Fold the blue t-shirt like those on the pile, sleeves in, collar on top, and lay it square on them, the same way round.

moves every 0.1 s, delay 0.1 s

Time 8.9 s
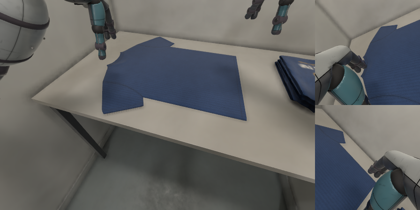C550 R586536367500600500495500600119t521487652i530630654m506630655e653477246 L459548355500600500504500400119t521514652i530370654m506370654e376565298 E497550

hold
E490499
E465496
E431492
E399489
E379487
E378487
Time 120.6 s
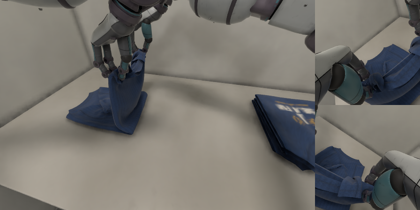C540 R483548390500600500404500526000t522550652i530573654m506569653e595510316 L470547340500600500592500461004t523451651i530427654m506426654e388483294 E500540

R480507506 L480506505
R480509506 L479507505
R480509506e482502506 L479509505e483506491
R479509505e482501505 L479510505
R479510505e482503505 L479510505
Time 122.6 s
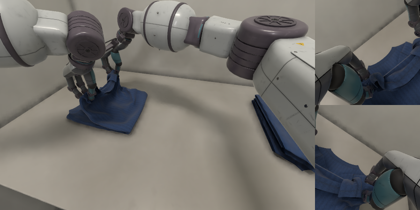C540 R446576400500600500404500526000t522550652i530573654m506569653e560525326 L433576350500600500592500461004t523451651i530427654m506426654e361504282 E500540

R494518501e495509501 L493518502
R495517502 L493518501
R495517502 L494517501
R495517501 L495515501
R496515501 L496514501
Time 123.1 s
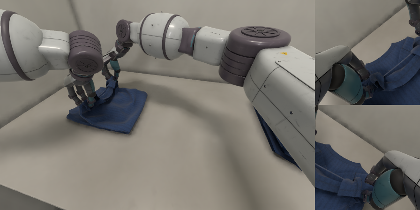C540 R443586401500600500404500526000t522550652i530573654m506569653e556530327 L429586351500600500592500461004t523451651i530427654m506426654e359509282 E500540

R497513501 L497513500
R497512501 L497512500
R498511501 L498511500
R499507501 L498507501
hold
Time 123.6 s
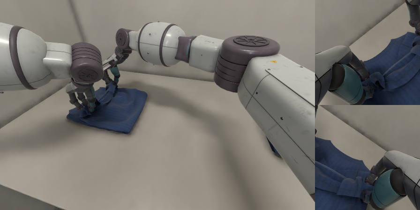C540 R441593401500600500403500526000t522550652i530573654m506569653e554534327 L428593351500600500592500461004t523451651i530427654m506426654e358512282 E500540

hold
hold
hold
R498500501 L499500500
R495501501e494498500 L498501501
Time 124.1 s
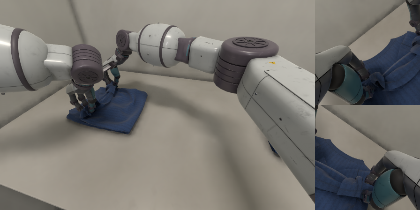C540 R441593401500600500404500526000t522550652i530573654m506569653e554535327 L427593352500600501592500461004t523451651i530427654m506426654e358513282 E500540

R493501502e492498500 L496501502
R493501502e491500500 L496501502e499498498
R494501502e492501500 L496501501
R494500502 L497501501t501484494i499513495
R495501501500500501500t501513495i500487496m501497499 L496503501t500488496i499510497m500505498
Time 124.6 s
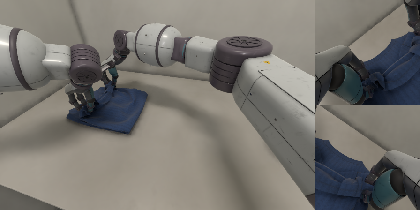C540 R438593402500600500403500526000t522550652i530573654m506569653e551534327 L426593352500600501592500461004t523451651i530427654m506426654e357512281 E500540

R494500501500500502500t500501500i500495499m500502501 L495501502500499501500t500489496i499509497m500504498
R495501502501500502500t499490501i500503500m500508501 L495501502500499502500t500494498i500506498m500502499
R496501501501500502500t499492501i499500500m500504501 L496500501501499502500t499502500i500502499m500501500
R496501501t499489501i500504500m500506501 L496500501501499502500t499511501i500495500m500495500
R496501501500500502500t500495501i500502500m500501501 L496500501501498502500t498508502i500498501m500498501
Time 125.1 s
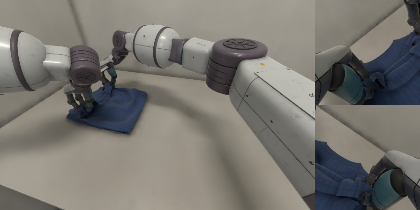C540 R435594403497600500404497526010t521544653i530574654m506575654e549536327 L424594353498600501592502462006t523452652i530426654m506426654e357513281 E500540

R495501502500500502500t500495500i500505500m500505500 L496500502500498502500t499511502i500494501m500495501
R496502502501500502500t501500500i500501500m500501500 L495501502500498502500t499505501i500498501m500498501
R495501501501500502500t500497500i500504500m500504500 L495501502500499502500t500506500i500495500m500495500
R495501501501500502500t500494500i500506500m500506500 L495501501501499502500t500506500i500493500m500493500
R493500502500500502500t500490500i500510500m500510500 L493500502501499502500t500509500i500490500m500490500
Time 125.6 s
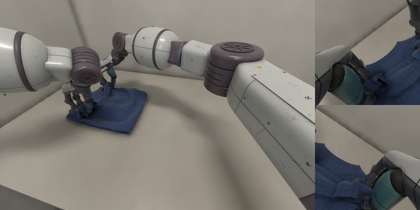C540 R433594404494600501404494526020t521538653i530578655m506578655e548538327 L421594354495600501593506465023t521464654i530421655m506421655e357513282 E500540

R492500502500500502500t500489500i500510500m500511500 L491501502501498502500t500508500i500491500m500491500e500497499
R492500502501500502500i500507500 L490501502500498502500
R492501503501500502500t500496500 L491500502501499502500
R492501503501500502500m500501500 L492500503501499502500
R491501503 L491500503501498502500
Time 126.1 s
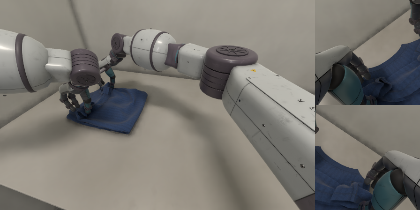C540 R429595405491600502404490526044t521525653i530590655m506591655e545540327 L417595355491600503594509467044t521474654i530410655m506409655e357513281 E500540

R492500503501500502500 L491500502500498502500
R492500503 L491501502500499502500
R492500502500500502500 L491501502501499502500
R492500502500500502500 L492500502501499502500
L495500501
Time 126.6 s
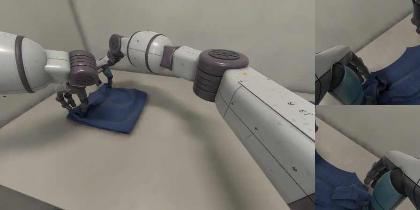C540 R424595406488599503404487526045t521525653i530590655m506591655e541542327 L412595356488599503594513470044t521474654i530409655m506409655e356513280 E500540

R498500500
hold
hold
hold
hold
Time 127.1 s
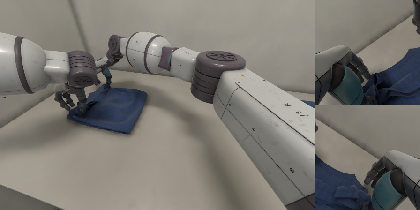C540 R423595407487599503404486526045t521525653i530590655m506591655e540543327 L411595357487599504594514470044t521474654i530409655m506409655e356514280 E500540

hold
R497500501501500501500 L496500501
R493500502 L493500501500500501500
R491501502e491499499 L491501502
R491501502500500501500e491499499 L491501502501499501500e499498497
R492500502e492501498 L491501502501499501500
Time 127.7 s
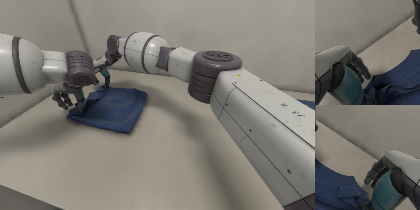C540 R420594407486599504405485526045t521525653i530590655m506591655e538542326 L408594357486599504594515470044t521474654i530409655m506409655e355514279 E500540

R492499502501500502500e491501499 L492499502501500502500
R492500503e492502498 L492500501
R492501503e491503498 L491501502
R491502502500500501500e490503498 L491501502501500501500
R491500503 L491500502501500502500
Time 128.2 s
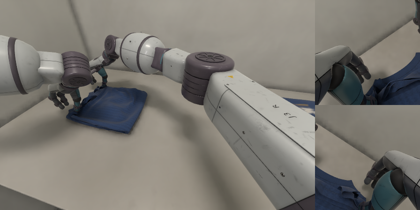C540 R416594409483599504405483526045t521525653i530590655m506591655e533543326 L403594358484599505594517471044t521474654i530409655m506409655e354513277 E500540

R492500502501500501500 L493500501
R492500502501500501500 L492501502500500501500
R492501503501500502500 L492501502501500501500
R491501503 L492501502
R491501502 L492500501500500501500
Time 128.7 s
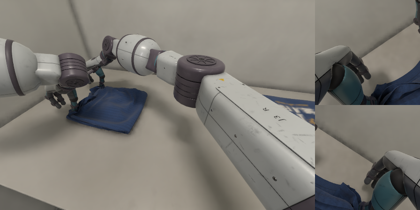C540 R412595410481598505405480525045t521525653i530590655m506591655e527544324 L399595359482598506594519471044t521474654i530409655m506409655e352514276 E500540

R491500502500501501500 L492500501500500502500
L494500501
hold
hold
hold
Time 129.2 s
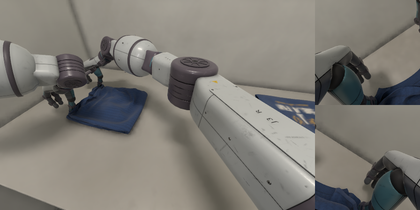C540 R409595411480598505406479526045t521525653i530590655m506591655e523545323 L396595360480598506593521471044t521474654i530409655m506409655e351515274 E500540

hold
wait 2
R497500501501499501500 L497500501
R493501501501499502500 L494500502501500501500
R491501501501500502500 L492500502501500502500
R492501501501500502500 L493500503501500503500
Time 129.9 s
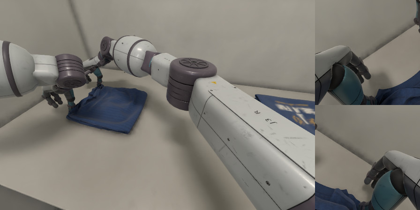C540 R407595411478597506406478525045t521525653i530590655m506591655e522546323 L395595360479598506593522471044t521474654i530409655m506409655e351515274 E500540

R493500502501500502500 L493500503
R493500502501500503500 L494500503501500502500
R494495502 L495496501e501496499
R496490501 L497491500
R498486501 L497487500
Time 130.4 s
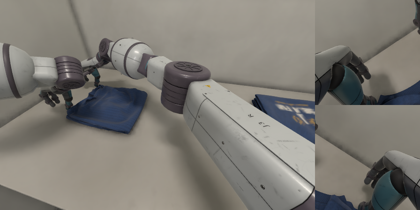C540 R404595412475596507407474525045t521525653i530590655m506591655e518547322 L391594361476597508592525472044t521474654i530409655m506409655e351514273 E500540

R499486501 L496487500
R498488501 L497487501
R498489501 L497489501e497503497
R499492500 L498493501
hold
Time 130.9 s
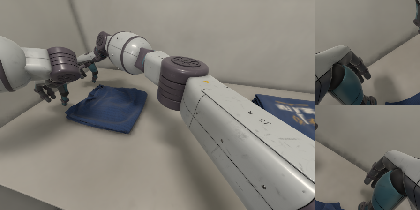C540 R403588412475596507407474525045t521525653i530590655m506591655e516544321 L390588362476597508592525472044t521474654i530409655m506409655e349514271 E500540

hold
hold
R503499500499500499500t500499500i500502500m500501500 L502498500
R506498499t500495500i500505500m500505500 L504496499499500500500t500504500i500497500m500497500
R509496498499500497500t500492500i500508500m500508500 L508494497499501498500t500507500i500493500m500493500
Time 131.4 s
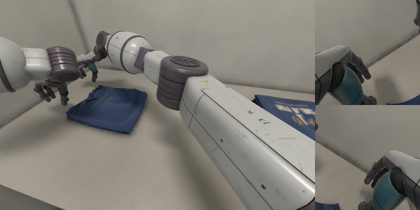C540 R403588412475597507407474525045t521525653i530591655m506591655e516544321 L390588362476597508592525472044t521474654i530409655m506409655e349515271 E500540

R512496497498500496500t500489500i500510500m500511500 L511494496498501497500t500510500i500490500m500490500
R515494496498500495500t500488500i500511500m500511500 L514494495498501496500t500511500i500489500m500489500
R517495494498500495500t500488500i500512500m500511500 L517493495498501495500t501512500i500489500m500489500
R518494494498500494500t500488500i500512500m500511500e519486505 L519493495498501494500t501512500i500489500m500489500
R520493494498500494500t501489500i500511500m500511500e517485505 L519493495498501493500t500512500i500489500m500489500e502494500
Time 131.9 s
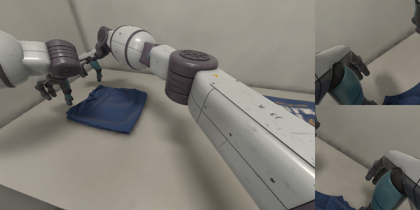C540 R410586410482598504405481526074t521511653i530605655m506606655e523540323 L396585360481598505593520469070t521487654i530396655m506396655e350514272 E500540

R520491494498499494500t501489500i500511500m500511500e516485503 L519492494498501493500t500512499i500489499m500489499
R521490494498500494500t500489500i500510500m500511500 L520491494498501494500t500511499i500489499m500489499
R520493494498500494500 L520494493497501494500t500509500i500491500m500491500
R518493496498500494500 L518493496498501494500t500506500
R516494495498500495500 L515493497498501495500
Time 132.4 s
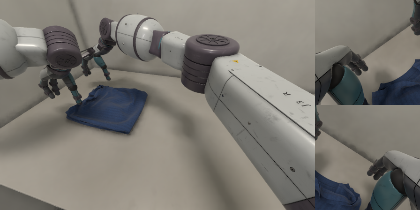C540 R420581407493600502404492526108t521493653i530623655m506622655e532532325 L407580356492600502594508467105t521505653i530379654m506379654e351511272 E500540

R513495495498500495500 L513495497498501496500
R510496497 L510496497499501497500
R506497499499500498500 L506498498499501498500e500496499
hold
hold
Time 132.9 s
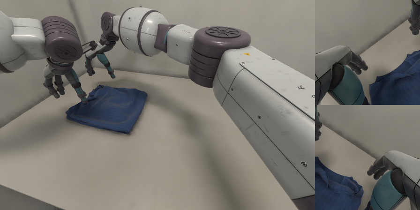C540 R427579405499600500403499526110t521493653i530623655m506623655e536529326 L413578355499600500594501465110t521507653i530377655m506377655e351510273 E500540

L500500500
hold
Rt500502500i500499500m500499500 Lt500498500m500501500
R499501500t500505500i500496500m500496500 L499501500t500494500i500504500m500504500
R498503500i500496500 L498504501500500499500
R497507500t500504500i500496500m500496500 L497508501500499499500t500495500m500504500
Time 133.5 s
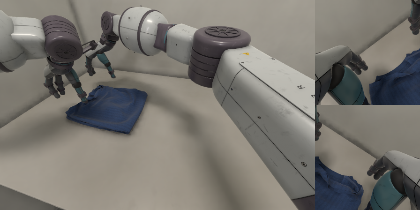C540 R427579405500600499404500526107t521495653i530621655m506622655e535529326 L413578355499600500594501465107t521505653i530378655m506378655e352510273 E500540

R497510500500500499500t500503500i500496500m500496500 L497511500i500503500m500504500
R496513500t500505501m500498500 L498513500i500503500
R495514501t500501500i500500499 L497515500500499499500t500498500i500499500m500500499
R494517501t500501500i500499500 L496516501t500493501i500502501m500501500
R494518501500500499500t500508501i500495501m500497500 L495517501500499499500t500499500i500501500e498505499
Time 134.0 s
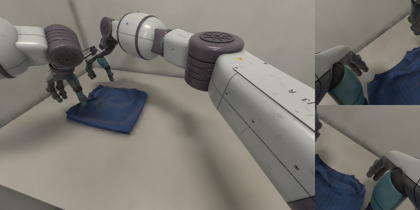C540 R425584405501600499403501526095t521501654i530616655m506617655e533532325 L412584355500600499594499466096t521500653i530383655m506384655e351513273 E500540

R494519500t500499499i500499500m500499499e490506498 L496517501500499499500t500498500i500502500e499504499
R494518501t500501500i500498500m500499500e490506498 L497516500500499499500t500496500i500502500m500502500
R495516501500499499500t500496499i500503499e490507498 L497516500500499499500t500503500i500500499m500500499
R495516500i500502500e491509499 L496517500e498507500
R496513501e493507499 L496515501500499499500m500499500
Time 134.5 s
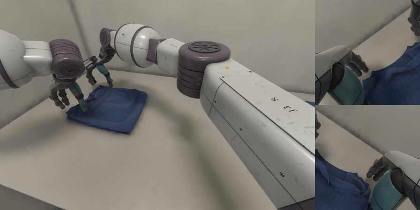C540 R422594406502600499403502526092t521502654i530614655m506616655e527537325 L410592355502600499595498468090t522495654i530385655m506385654e350516273 E500540

R496510500 L498510501
R497508499 L499508500
R498506500 L499506500
L499503500
hold
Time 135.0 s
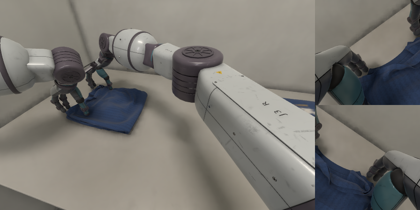C540 R421599406502600499403503525095t521501653i530616655m506616655e525539324 L409598356503600499595497469095t521500654i530384654m506384654e350518273 E500540

hold
L500500500
hold
R500502500 L500502500
R500504500 L500503500
R500505500 L500504500
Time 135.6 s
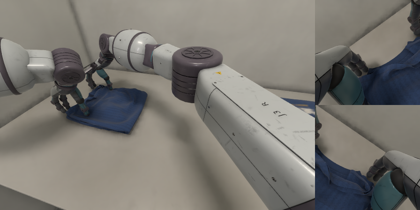C540 R421599406502600499403503525095t521500653i530616655m506616655e525539324 L409599355503600499595497469095t521500654i530384654m506384654e350518273 E500540

R500505500 L500504500
R500505500 L500505500
R500505500 L500505500
R500504500 L500504500
R500504500 L500504500
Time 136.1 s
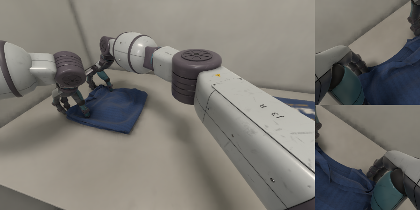C540 R421602406502600499403503525095t521500653i530616655m506616655e525541324 L409601355503600499595497469095t521500654i530384654m506384654e350519273 E500540

R500504500 L500504500
R500504500 L500504500
L500504501
R500504501500500500500 L500504501
Rt501500500 Lt500500499
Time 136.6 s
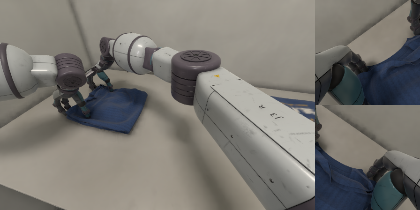C540 R421602406503600499403503525095t521500653i530616655m506616655e524542324 L409602356503600499595497469095t521500654i530384654m506384654e350520274 E500540

R500504501 L500504500
hold
R500504501
R500505501 L500504500
Rt501500501
Lt501499501
hold
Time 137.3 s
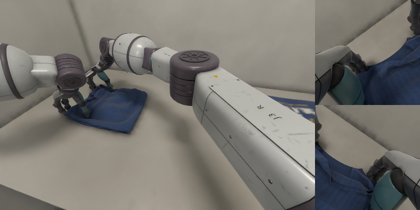C540 R421603406504600499403504525095t521500653i530616655m506616655e523542324 L409602356504600499595496469096t521500652i530384654m506384654e349520274 E500540

Li500501501
Rt501501500i500499500m500499500
Rt501505501i500496501m500498500
Rt501509501i500493501m500497500
R500505501500500501500m500497500 L500505501500500500500
R500505501500500500500i500497500 L500505501499500499500
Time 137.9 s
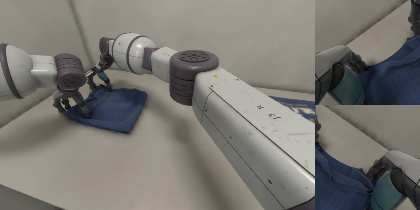C540 R421602406504600499403504525091t521502654i530612655m506614655e523542324 L409602356504600499595496469095t521500653i530384655m506384654e349520274 E500540

Rt500506500 Li499501499
Rt500503500i500501500
Rt500501500i500502500
Rt501505500i500500499m500498500 Lt500498500i500502500m500503500
R500506501t501507500i500498500 L501505500t500497500i501504500m500502500
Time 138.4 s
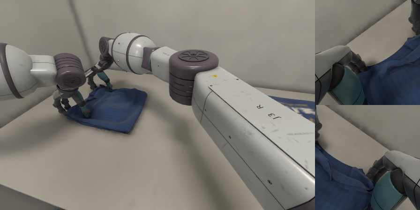C540 R421602406505600498403505525087t521504654i530610656m506612655e523541324 L409602356504600499595495469095t521499653i529385654m506384654e349520274 E500540

R501505501t501513500i500494500m500496500 L503505500t500488501i500509501m500504500
R502505500t501521500i500489500m500493500 L504505500t501478500i500515501m500508500
R502505500t501524499i500487499m500491499 L503505500t501473500i500518501m500510500
R502506501i500489499m500492499 L502505500t502476498i500516499m500510499
R502506501500500501500t501514498i500491499m500491499 L501506500t501480497i500514498m500511499
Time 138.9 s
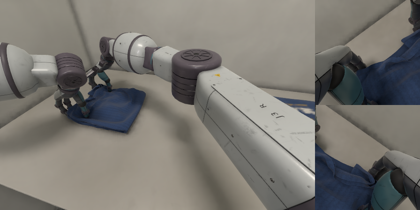C540 R422602405505600499403505526060t521520654i530598655m506604654e524541324 L410602355505600499595495469065t521482654i529400655m506393654e349520274 E500540

R502506501500500500500t501507499m500491500 L501506500500500500500t501487497i500510498m500511499
R501506501t501504499m500494500 L501505500t500494499i500505499m500507500
R501506500t500497500i500504500m500500501 L502505500499500500500t500504501i500496501m500500501
R502505500t500494501 L502504500t499510502i500493501m500498501
R502505500t500489501i500509501m500505501 L503505499t499514502i500490501m500495501
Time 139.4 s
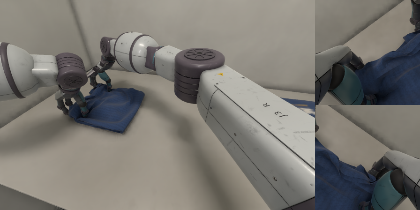C540 R424602405506600499404506526048t521526652i530593654m506596654e526541325 L412602355506600498595494469045t522471652i529408654m506403654e350520275 E500540

R503505501500500500500t500492501i500504500m500501500 L503505499500500500500t499510501i500495500m500501500
R503505501t501492501i500502500 L503505499t499509500i501496500m500500501
R503505501t501494501 Lt500507500i501497500m500501500
L501505500499500500500
R502506501t501496500 Li500498501
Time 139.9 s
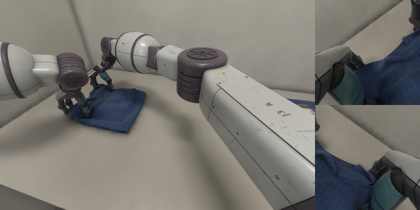C540 R425602405507600499404507526060t521517654i530598654m506599654e528540325 L413602355506600499595494469061t521483653i530401654m506402655e350520275 E500540

Li500499501
hold
Lt500497500i500501500m500501500
R500505501 Lt501493500i500503500m500502500
Rt501499500 Lt501491500i500505500m500503500
Ri500500501
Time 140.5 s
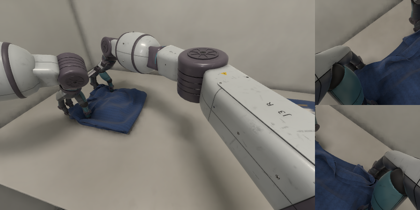C540 R425602405506600499404507526062t521516653i530598654m506598654e528540325 L413602354506600499595494469060t521483653i530402655m506403654e350520275 E500540

Lm500502500
Lm500502500
R500506501499500500500t501500500 Lt500497500
L499505501499500499500t500498500
R500506501499500499500t500501500i500498499m500498500 L499505501499500498500
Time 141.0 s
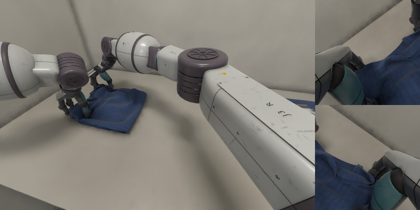C540 R425602405506600498404506525061t521516653i530598655m506598654e528541325 L413602354507600498595493469053t522479653i530405655m506406654e350520275 E500540

R501506501t500503500i500497499m500499500 L500505500t500499500i500501500
R502506501t501510499i500492499m500497499 L502506500t500498500
R503505500500500499500t502519498i500488499m500494499 L503505500499500499500t500496500i500503500m500501500
R504505500t502526496i500484498m500492498 L503505499t500492499i500506499m500503499
R503505500499500499500t502523496i500486498m500491499 L502505499t501485498i500511499m500505499
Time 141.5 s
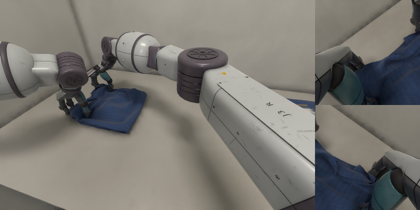C540 R426602404508600498404508525045t522526652i530589654m506594654e528540325 L414602354508600498595492469050t521477653i530406655m506406654e350520275 E500540

R502505500499500499500t501519496i500488498m500491499 L502505500499500498500t502478495i500515497m500508498
R501505500500500499500t501511498m500493500 L502505500t502478495i500514497m500508498
R501505500500500499500t500505500m500494500 L502504500t501482496i500512498m500508499
R502505500t500502500i500498500 L502503500499500499500t500490498m500506500
R502505501500500499500t500501500m500497500 L502504500m500505500
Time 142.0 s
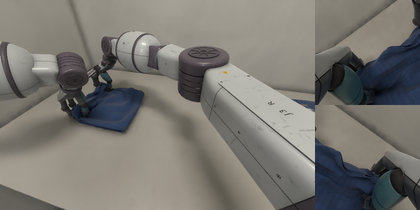C540 R427603404510599497404510526018t522542650i530577652m506583653e529540325 L415602354510599498595490469016t524456649i530422652m506417652e350521275 E500540

R503505501t500499501i500499501 L502504500499500499500t499496499i500505499m500504500
R503505500499500499500t500499501i500498500 L502504499499500499500t499497500i500504500
R504505501499500499500t501504500i500495499m500496499 L503504499499500499500m500503500
R504505501t501507498i500493498m500495499 Lt499495500i500506499m500503500
R504505500t501513497i500490498m500493499 L503505500t500491498i500509498m500505499
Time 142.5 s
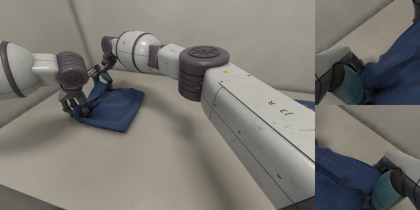C540 R428603404511599497404512526016t522543651i530577653m506581653e529539325 L417602353512599497595488470013t524455650i530423653m506421653e350521275 E500540

R504505501t501513496i500489497 L503505500t500489497i500510497m500506499
R503505501t502513496i499489497m500494498 Lt500487496i500512497m500507499
Rt502514496i499488497m500493498 L501504500t500487496
Lt500486495i499512496m501506498
Ri500488496 L501505500i499513496m501506498
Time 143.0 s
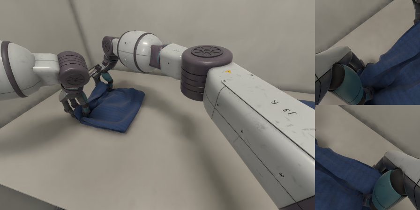C540 R429603403511599497404512525010t521545650i529574653m505577653e531539326 L417602353512599497594488470008t524452650i530425653m506424653e350521276 E500540

Rt502516495i500487496m501493498
Lt500486495m500506498
Lm500506498
Ri500486496m500493498 Lt500485495i500514496
Rm500492497 Lm500506498
Rt502517494i499486495
Lt500484494i499514495m500507497
Rm500492497
R501505502 L500504501
R502501502 L499501501
R503497501500501499500 L498497501499501500500
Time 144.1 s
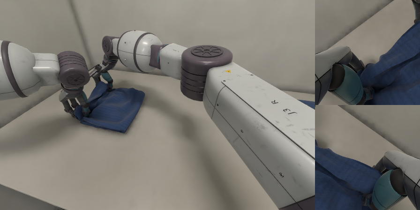C540 R429602403511599497404512525009t521545651i529573654m506576654e531539326 L418602353512599497594488470007t523453651i529425654m506426653e350521276 E500540

R503492501t503518494i500486495 L499491501
R502488500 L501486500
R502483500 L502483499
R502481500 L502482499i500514495
R503480501 L502481499e502490499
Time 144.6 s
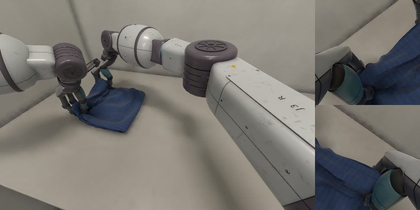C540 R431596403512599497404513526008t521545651i530573654m506575654e532536325 L418596353512599496594487469006t524453651i529425654m506426653e350519274 E500540

R503480500 L502481499
R504480499e505486500 L504481499
R504480498e507486499 L506481499
R505482497e507488500 L507482499
R506482498 L507481499
